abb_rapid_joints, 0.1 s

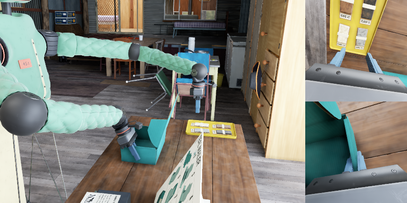R joints 80 38 -109 118 -139 71 -88, 696 -76 31, 47 1 -88, 3 -100 1, 9. L joints 79 46 -86 80 82 -83 37, 916 355 131, 3 0 -100, 4 -100 0, 63. Torso joints 722. Base. Camera 1018 -1161 646, -22 93 -30, 97 23 1
T_ROB_R: MoveAbsJ [80.3,37.7,-108.9,118.0,-139.1,71.4,-87.8], vmax, fine, tool0;
T_ROB_R: g_MoveTo 9.1;
T_ROB_L: MoveAbsJ [79.1,45.5,-86.1,79.7,82.1,-83.0,36.5], vmax, fine, tool0;
T_ROB_L: g_MoveTo 62.7;
Set_torso [722.1];
Set_base [0.0,0.0,0.0];

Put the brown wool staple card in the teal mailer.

T_ROB_R: MoveAbsJ [79.9,37.6,-109.1,117.7,-139.6,70.7,-87.9], vmax, fine, tool0;
T_ROB_R: g_MoveTo 0.0;
T_ROB_L: MoveAbsJ [79.4,41.2,-85.5,69.3,83.1,-83.9,30.4], vmax, fine, tool0;
Set_torso [723.5];
